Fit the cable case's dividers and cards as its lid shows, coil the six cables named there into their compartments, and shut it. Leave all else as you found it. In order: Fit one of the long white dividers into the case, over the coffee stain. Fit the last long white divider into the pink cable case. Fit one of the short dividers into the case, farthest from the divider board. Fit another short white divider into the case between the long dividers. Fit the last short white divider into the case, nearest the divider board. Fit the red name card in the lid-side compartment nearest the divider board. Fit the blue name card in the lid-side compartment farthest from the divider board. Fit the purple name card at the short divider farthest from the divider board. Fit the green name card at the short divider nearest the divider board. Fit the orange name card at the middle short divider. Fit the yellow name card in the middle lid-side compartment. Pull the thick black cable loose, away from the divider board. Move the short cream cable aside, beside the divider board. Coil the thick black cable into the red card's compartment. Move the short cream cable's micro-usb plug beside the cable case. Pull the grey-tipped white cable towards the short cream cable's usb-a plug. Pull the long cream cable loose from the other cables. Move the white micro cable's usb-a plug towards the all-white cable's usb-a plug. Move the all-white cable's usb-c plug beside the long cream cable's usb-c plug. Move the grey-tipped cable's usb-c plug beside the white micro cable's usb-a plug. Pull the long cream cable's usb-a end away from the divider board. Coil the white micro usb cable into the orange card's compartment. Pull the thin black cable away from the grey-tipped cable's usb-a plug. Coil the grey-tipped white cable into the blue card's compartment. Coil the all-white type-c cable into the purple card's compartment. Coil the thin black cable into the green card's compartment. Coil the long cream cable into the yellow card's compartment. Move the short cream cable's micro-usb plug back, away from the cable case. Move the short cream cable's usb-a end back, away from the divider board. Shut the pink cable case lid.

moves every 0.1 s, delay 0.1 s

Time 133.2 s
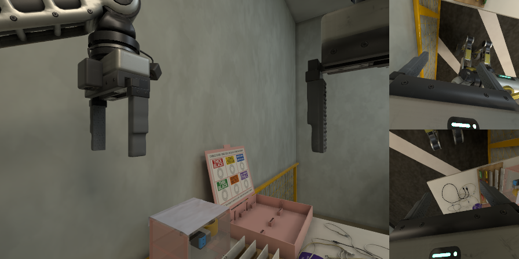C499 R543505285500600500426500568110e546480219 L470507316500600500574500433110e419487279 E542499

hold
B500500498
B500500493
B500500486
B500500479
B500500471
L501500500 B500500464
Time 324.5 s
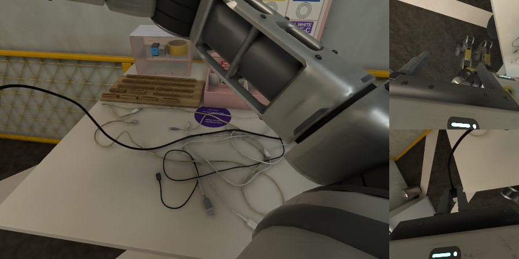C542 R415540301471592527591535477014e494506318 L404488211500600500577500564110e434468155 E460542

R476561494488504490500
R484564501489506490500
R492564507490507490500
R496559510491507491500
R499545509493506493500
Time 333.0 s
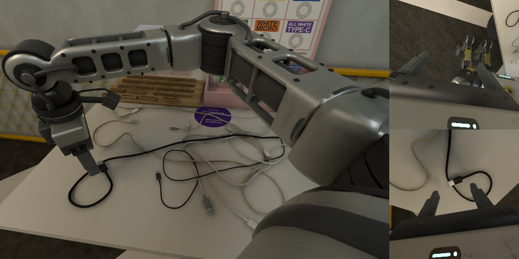C542 R441581315500600500556500417069e511525333 L404488211500600500577500564110e434468155 E460542

R504501499500452500489
R505501499500448500500
R505500498500447500500
R505501498500447500500
R505501499500448501500
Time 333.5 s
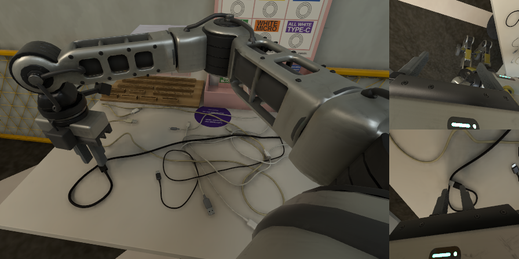C542 R444581314500600500599500489026e513526334 L404488211500600500577500564110e434468155 E460542

R504501499500452500500
R504502498500458500500
R502507498500473500500
R501513500500489500500
R500515500
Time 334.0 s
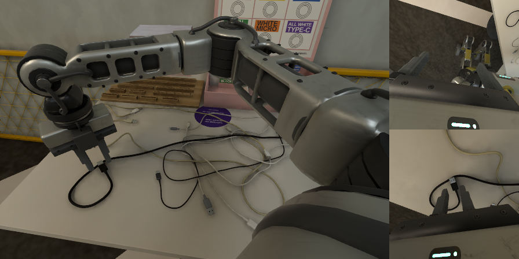C542 R446583313500600500579500561026e515527335 L404488211500600500577500564110e434468155 E460542

R500514500
R500509500500500500500
R500503501500500500474
hold
R500500500
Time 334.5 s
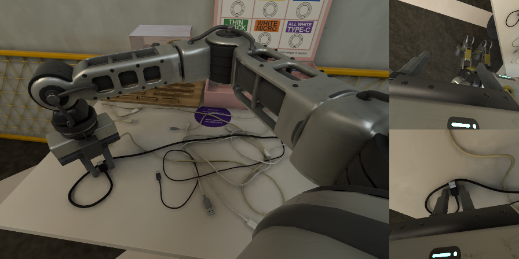C542 R446588313500600500577500563021e515530335 L404488211500600500577500564110e434468155 E460542

hold
hold
hold
R501499501500497500500
R504496506500484500500
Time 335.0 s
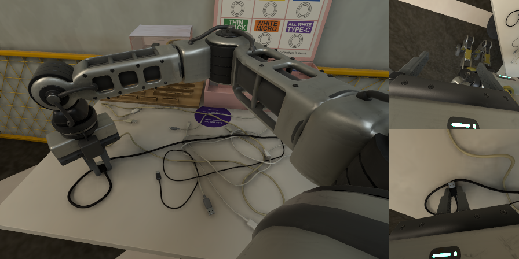C542 R446588313500600500578500563014e515530335 L404488211500600500577500564110e434468155 E460542

R507492512500469500500e511492502
R503491512500455500500
R495492508500447500500
R489495503501443500500
R487498498501442500500
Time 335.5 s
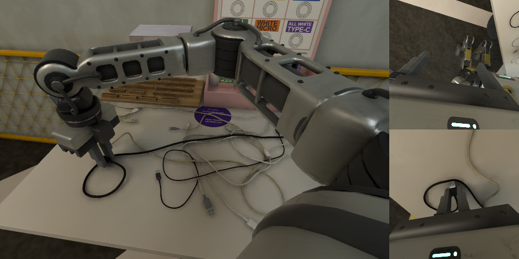C542 R446585318500600500527500596014e516528335 L404488211500600500577500564110e434468156 E460542

R487499493500442500500
R489500490500443500500
R492500488500443501500
R495500486500442501500
R499500485500442500500
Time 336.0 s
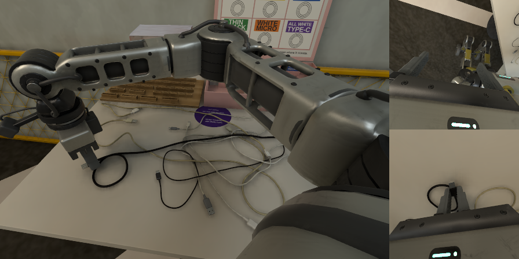C542 R441584314500600500430500572014e510528333 L404488211500600500577500564110e434468156 E460542

R503500484500442500500
R507500484500442500500
R510500485500442500500
R513500486500443499500e505497502
R516500488500443499500e507497503
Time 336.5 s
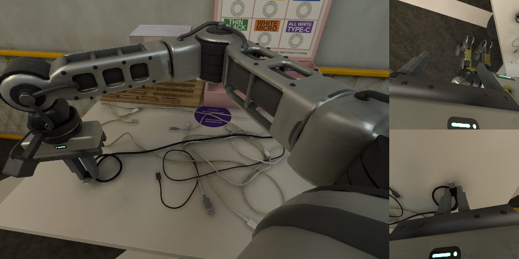C542 R443584306499600500403499474014e510529333 L404488211500600500577500564110e434468156 E460542

R518501491500442500500e510500504
R519502493500442500500e513501505
R520504496500443500500e514502505
R520506499500446500500e516503506
R517506502500455500500e514502505
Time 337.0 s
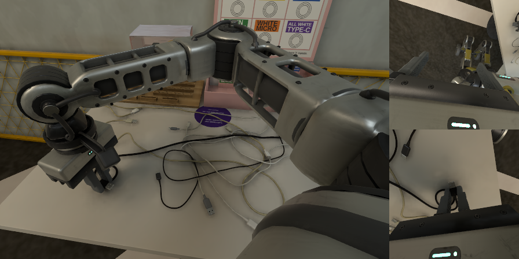C542 R452585301500600500475500403014e516528335 L404488211500600500577500564110e434468155 E460542

R512505502500467500500
R506502501500483500500
R502501500501494500500
R500500500
hold
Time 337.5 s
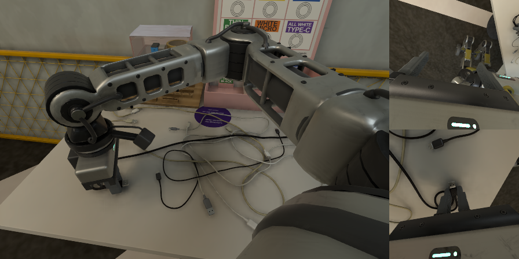C542 R457587302499600500524500403014e521529337 L404488211500600500577500564110e434468155 E460542

R500500500500500500510
R500500500500500500509
hold
hold
R500499500
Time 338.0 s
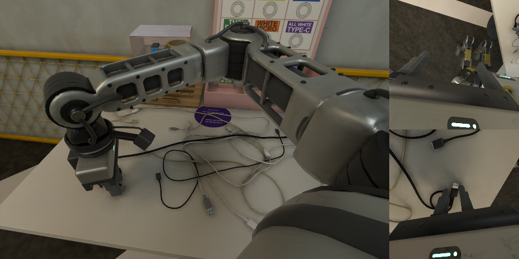C542 R457587302499600500525501403023e521529337 L404488211500600500577500564110e434468155 E460542

R500493500
R500487500500504500500
R500484500499523500500
R500485500499545500540
R499491502500556500540
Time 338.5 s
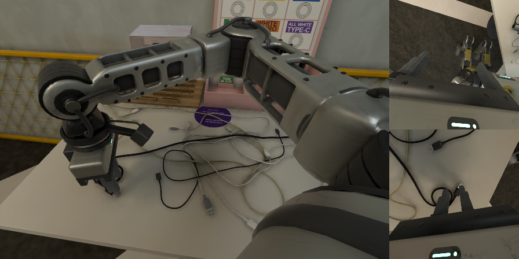C542 R457583302499600500511500401023e521527337 L404488211500600500577500564110e434468155 E460542

R498498502500557499538
R497500503499557500500e498496499
R497501503499558500500
R497500503500558500500
R497500502500558500500
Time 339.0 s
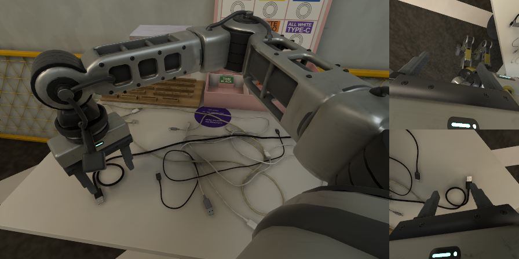C542 R456581303500600500420500440070e521525336 L404488211500600500577500564110e434468155 E460542

R497500503500558500500
R497500503500557500500
R497501503500557500500
R497500503500558500500e500497500
R498500503500558500500
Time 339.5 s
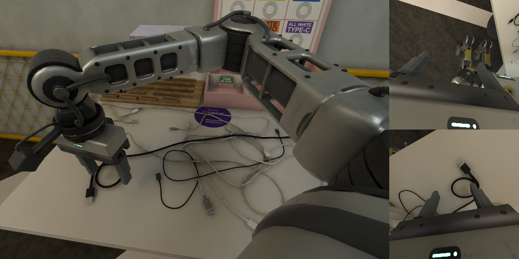C542 R455581304500600500408500539070e520525336 L404488211500600500577500564110e434468155 E460542

R497500503500558500500
R497501503500557500500
R497501503500557500500e500497500
R498500502500558500500
R497500502500558501500
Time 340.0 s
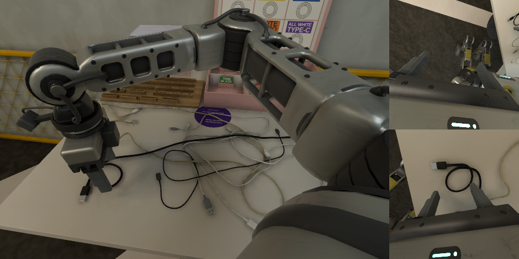C542 R453581306500600500488500599070e519524336 L404488211500600500577500564110e434468155 E460542

R497500503500557501500
R497500503500557500500
R497500503499558500500e499494499
R497500503499558500500
R498500503500558500500
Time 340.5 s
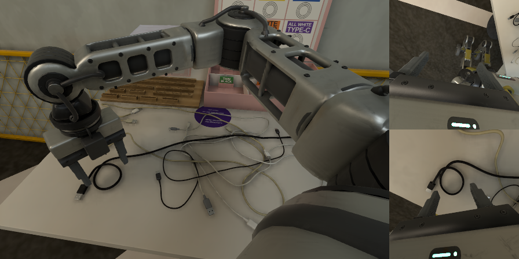C542 R452581307500600500581500559070e519523336 L404488211500600500577500564110e434468155 E460542

R497500503500557500500
R497500503500557500500
R497500503500558500500
R498500502500558500500
R498501502499554500500
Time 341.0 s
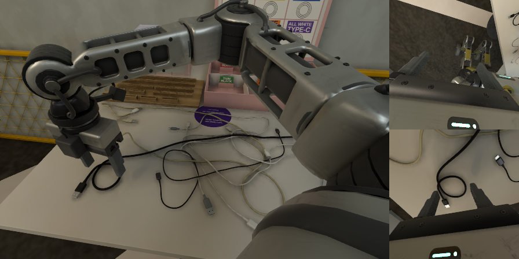C542 R450581309499600500591501459070e518521335 L404488211500600500577500564110e434468156 E460542

R498501502499534500500
R499500501500513500500
hold
hold
R493504505500500500462
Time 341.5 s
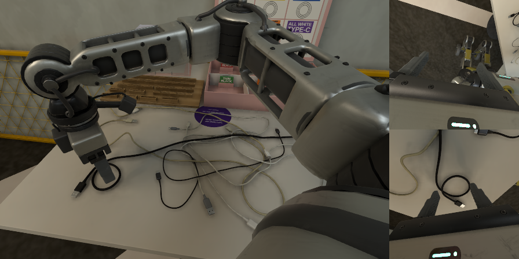C542 R450581310500600500559501419070e517521335 L404488211500600500577500564110e434468156 E460542

R486508510
R484511511499500499500
R486511510
R492513506
R497513502
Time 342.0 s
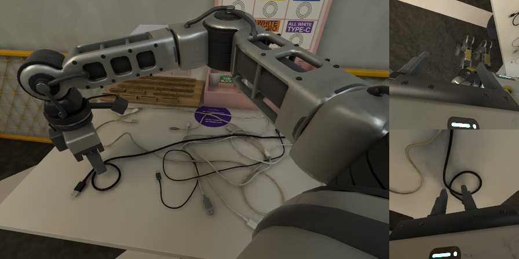C542 R444585314501600499559499419032e513523334 L404488211500600500577500564110e434468156 E460542

R500508500
R500503500500500500468
hold
hold
hold
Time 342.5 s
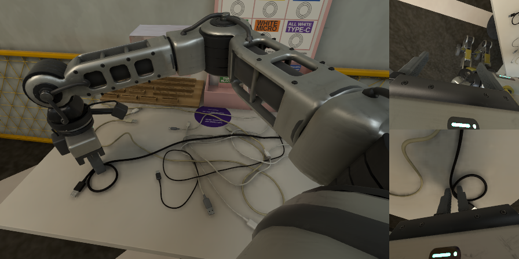C542 R443588315500600500559499419004e512525334 L404488211500600500577500564110e434468156 E460542

hold
hold
R498501499500499500500
R486500497500493501500
R469499494501487501500
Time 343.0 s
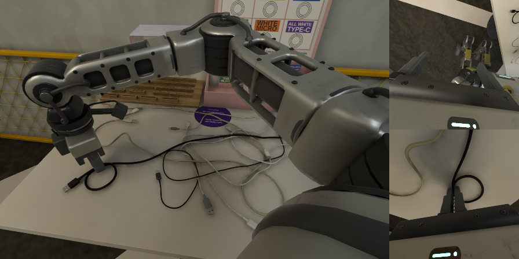C542 R443588315501600500559499419004e512525333 L404488211500600500577500564110e434468156 E460542

R451498491501480502500
R440497489501475502500
R439496488501474503500
R442496489502476503500
R456497489502470502500
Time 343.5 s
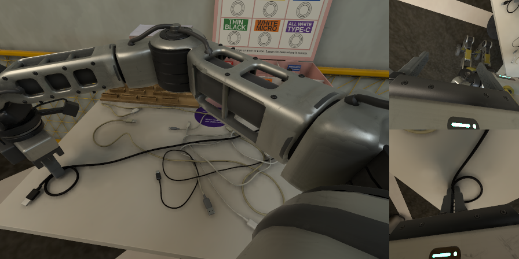C542 R418587310498600500584501446004e491527320 L404488211500600500577500564110e434468156 E460542

R475498487501458499500
R494499486500449498500
R508499485500444498500
R518499485500443499500
R523499487500443500500
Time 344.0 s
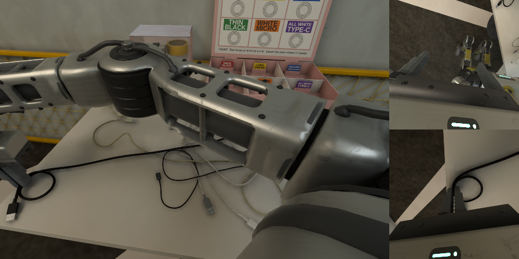C542 R408587303500600500598500521004e480528309 L404488211500600500577500564110e434468156 E460542

R527500488500442500500
R531500490500442499500
R534500493500443499500
R535500497499443500500
R536500501499442500500
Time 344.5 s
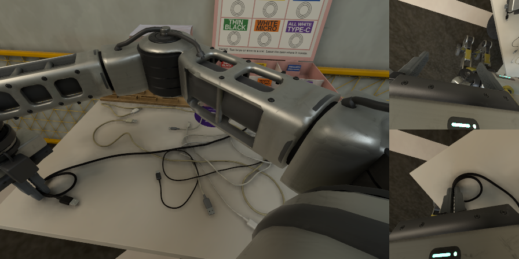C542 R422586297500600500530500595004e491527320 L404488211500600500577500564110e434468156 E460542

R536500505500442499500
R535500508500442499500
R533500512500443500500
R531501516500443500500e530497515
R528501519500442500500
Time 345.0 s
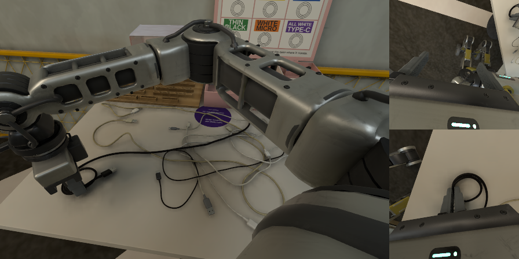C542 R441586300500600500432500573004e506527331 L404488211500600500577500564110e434468156 E460542

R524500521500442499500
R521500523500442500500
R517500524500442500500
R513501523500442500500
R508502522501442500500
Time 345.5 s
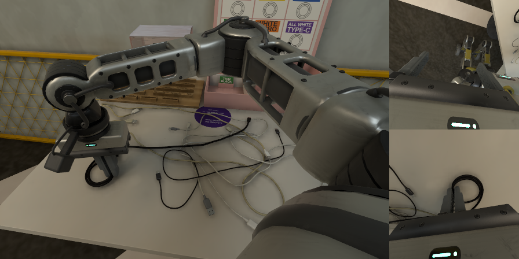C542 R453587311500600499403500477004e521527337 L404488211500600500577500564110e434468155 E460542

R505503520501442500500
R503503516500442500500
R501503512500442500500e502499500
R499503509500449500500
R499502507501461500500
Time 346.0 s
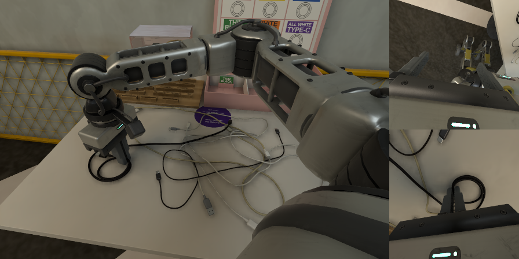C542 R456588320500600499472499404004e526528338 L404488211500600500577500564110e434468155 E460542

R499501504500475500500
R500500501500489500500
R500500500500497500500
hold
hold
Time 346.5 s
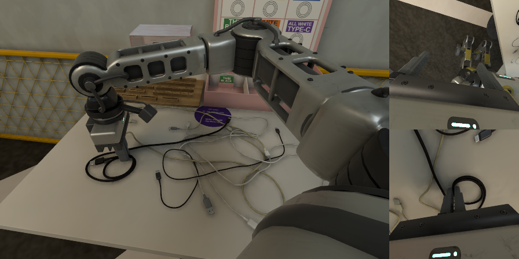C542 R456588322500600500512500401004e526528338 L404488211500600500577500564110e434468156 E460542

R500500500500500500510
R500500500500500500509
hold
hold
hold
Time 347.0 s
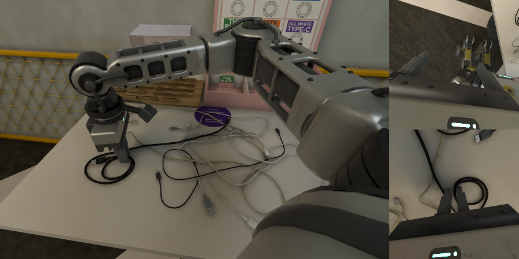C542 R456588322500600500512500401013e526528338 L404488211500600500577500564110e434468156 E460542

R500495500
R500488500500502500500
R500484500500519500500
R500485500500541500540
R500490500500554500540
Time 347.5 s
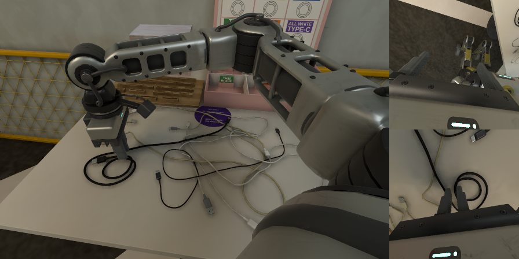C542 R456584322500600500501500400013e526526338 L404488211500600500577500564110e434468156 E460542

R499495500500558500540e500495500
R498499500500559500521e497494499
R498501501500558500500
R499501501500558500500
R499499500500558500500
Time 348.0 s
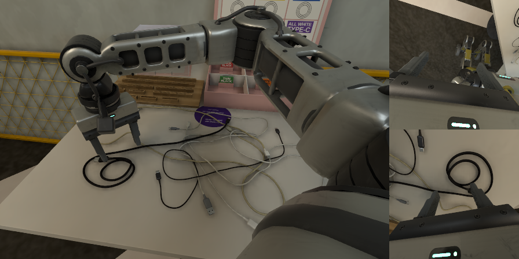C542 R455581323500600500415500447070e526524338 L404488211500600500577500564110e434468156 E460542

R498499500500558500500
R498500500500558500500
R498500501500558500500
R499500501500558500500e500496500
R499500500500558500500
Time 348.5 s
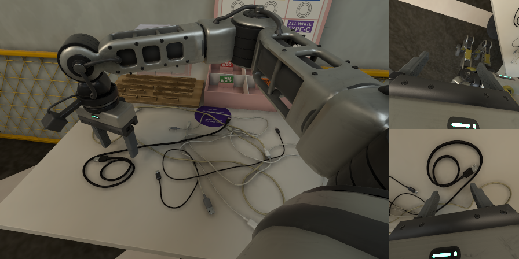C542 R455581323500600500413500548070e525523337 L404488211500600500577500564110e434468156 E460542

R498500500500558500500
R498501500500558500500
R499500501500558500500e498496499
R499499501500558500500
R499499500500559500500
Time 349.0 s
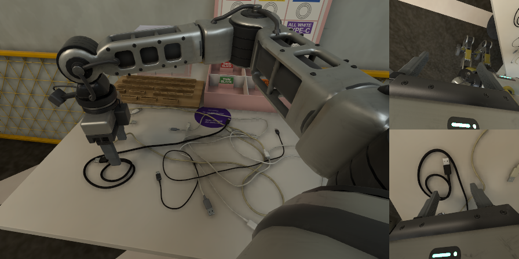C542 R454582323500600500500500600070e524522337 L404489211500600500577500564110e434468155 E460542

R498499500500559500500
R498500500500558500500
R498500501500558500500
R499500501500558500500e499494499
R499500500500558500500
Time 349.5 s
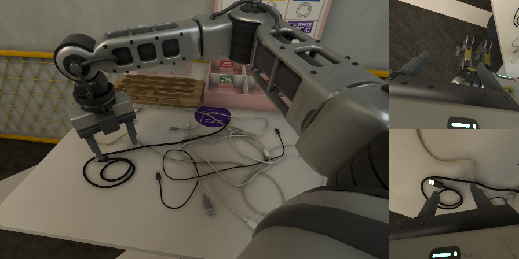C542 R453581323500600500587500549070e524521337 L404488211500600500577500564110e434468155 E460542

R498499500500558500500
R499500500500558499500
R499500501500558499500
R499500500500558500500
R498500500500557500500
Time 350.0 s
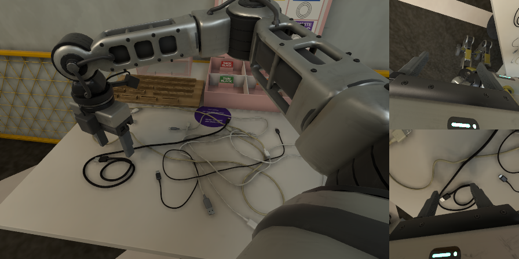C542 R452581323501600500585499448070e523519336 L404488211500600500577500564110e434468156 E460542

R499500500500539500500
R499500501500516500500
hold
R500500500500500500500
hold
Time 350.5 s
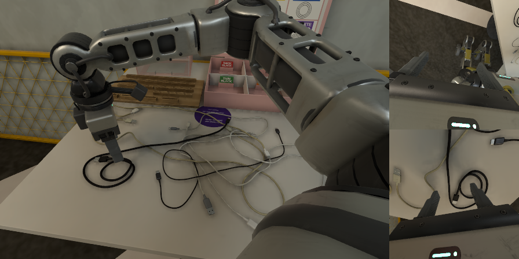C542 R452581323500600500544500410070e522518336 L404488211500600500577500564110e434468156 E460542

R500500500500500500480
R496506498
R491513496e491503498
R492517496e491504498
R496516498
R499511499
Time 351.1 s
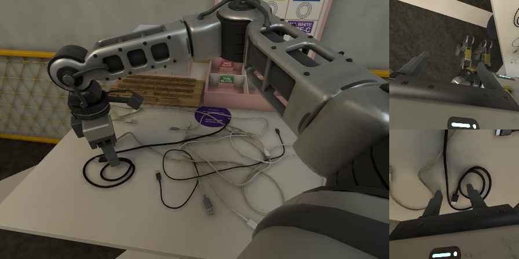C542 R449586322501600500544500410050e519519335 L404488211500600500577500564110e434468156 E460542

R500505500500500501460
R500501500500500501460
R501500500500500500490
R500500500500500500495
R500500500500500500495
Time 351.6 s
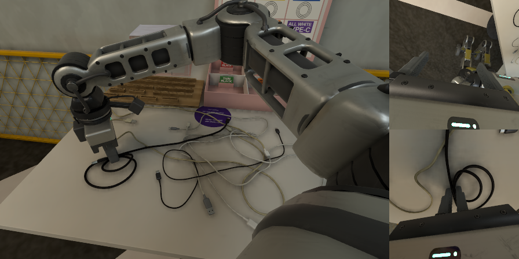C542 R449588322500600500544500410010e519521336 L404488211500600500577500564110e434468156 E460542

hold
hold
hold
R500499500
R503488501500500502500
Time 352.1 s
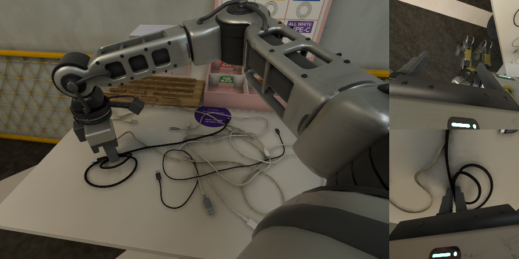C542 R449588322500600500544500410008e519521336 L404488211500600500577500564110e434468156 E460542

R507472502499500505500
R511454503498500508500
R513441503497500509500
R516434504497500510500
R517433504497500511500
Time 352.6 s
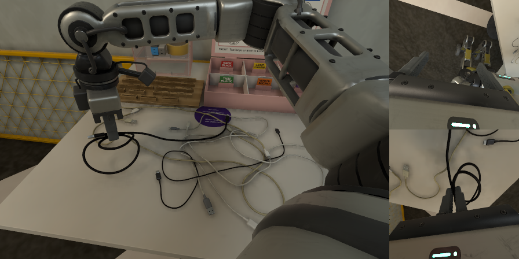C542 R454567323488599497544503410008e530515337 L404488211500600500577500564110e434468156 E460542

R519434505497500512500
R520434506497500512500
R522435506496500513500
R522437505496500513500e532489492
R505445501497499513500
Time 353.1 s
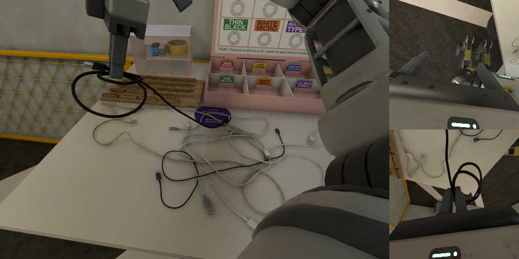C542 R465532326465593491542507410008e549507335 L404488211500600500577500564110e434468156 E460542

R481454495498498513500
R456473489499497511500
R440490485500496509500
R434508483502494506500
R436521484504493503500
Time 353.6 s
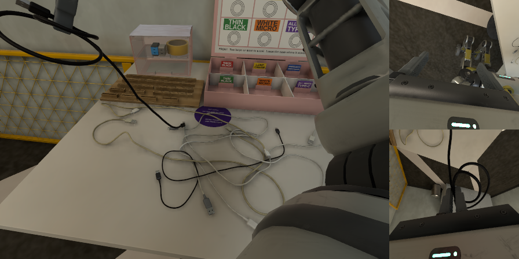C542 R447516322448585486545513412008e543501334 L404488211500600500577500564110e434468156 E460542

R444536486506491500500
R452549488507488498500
R459558490509487496500
R464562491510486495500
R468564491510485494500
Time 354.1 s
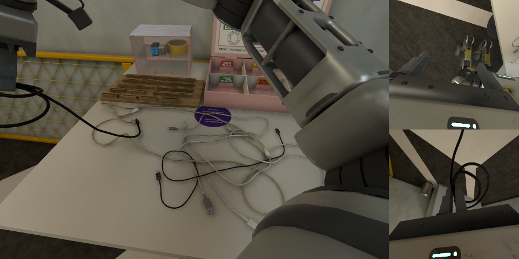C542 R421538315454588487563521425008e518506332 L404488211500600500577500564110e434468156 E460542

R470565491510485492500
R476566489511482488500
R484567487512478482500
R494565485513472478500
R501559483513467478500
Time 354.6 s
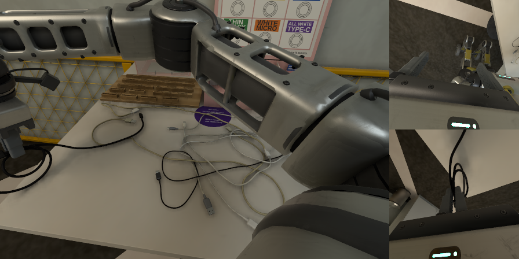C542 R408573309480598492588515456008e494518322 L404488211500600500577500564110e434468156 E460542

R508539483510457485500
R513516484505448493500
R518502487502443499500
R522500487500441500500
R526500488500440500500
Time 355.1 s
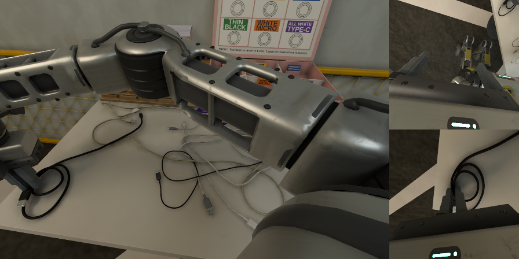C542 R415586301500600500591500542008e484524314 L404488211500600500577500564110e434468156 E460542

R530499490500440500500
R533499494500441500500
R534500497500441500500e526494520
R535500501500441500500e527495519
R536500505500441499500
